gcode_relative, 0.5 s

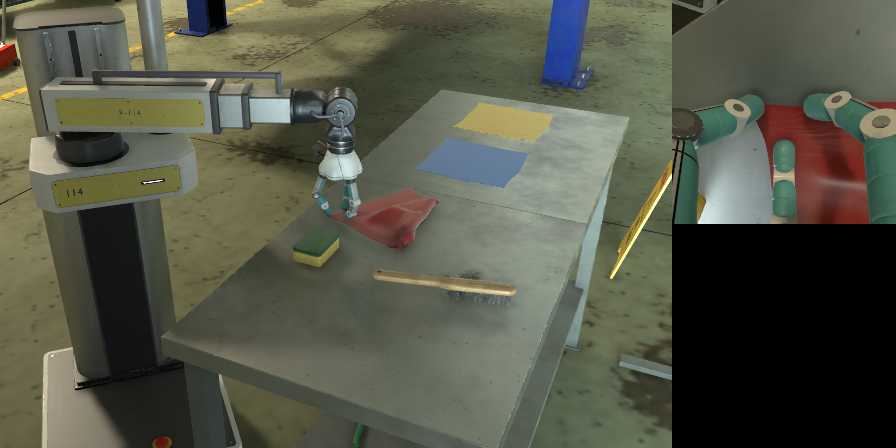R 242 516 15, -2 0 -100, 21 98 0, 36, tips 0 -25 147, 22 12 147, -23 13 146. Camera 1637 34 792, -83 28 -48, 32 95 0

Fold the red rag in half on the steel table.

G91 G1 X-0.1 Y0.0 Z0.0 A0.0 B0.0 C0.0 S19.1
M100 (thumb) 0.0 7.5 0.0
M100 (index) -5.4 -3.1 -0.1
M100 (middle) 4.3 -2.6 -0.1
